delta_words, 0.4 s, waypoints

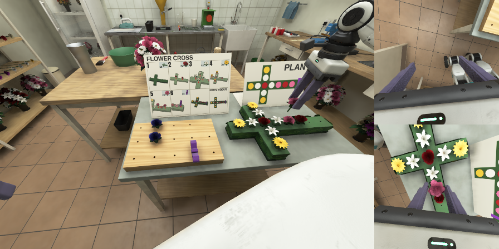R 431 298 409, -1 100 0, 29 0 96, 48. L -401 252 39, 0 100 0, 90 0 44, 128. Base. Head -26 46. Camera 427, 0 73 69, 100 0 0

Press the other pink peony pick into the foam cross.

R right 120 down 13 away 5 tipaway 0 close 10 L right 0 B500500500 E500500
